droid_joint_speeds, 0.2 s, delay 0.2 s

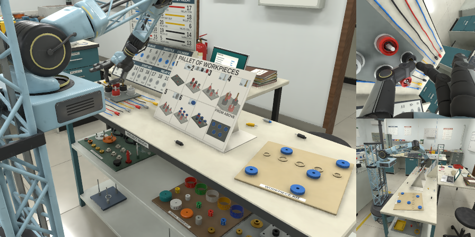R joints 2 71 51 85 -14 44 -89, 633 503 80, -34 51 -79, -44 65 62, 0, tips 0 -12 176, 30 103 174, 0 11 177, -30 111 168. Torso joints 582. Base. Camera -310 -841 566, 68 62 -41, 67 -74 -1

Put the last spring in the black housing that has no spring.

[0.00, 0.00, 0.00, 0.00, 0.00, 0.00, 0.00, 0.97, 0.000, -0.014, 0.001, 0.000, 0.000, 0.000, 0.000, 0.011, 0.001, 0.000, 0.000, 0.000, 0.000, 0.000, 0.000, 0.00]
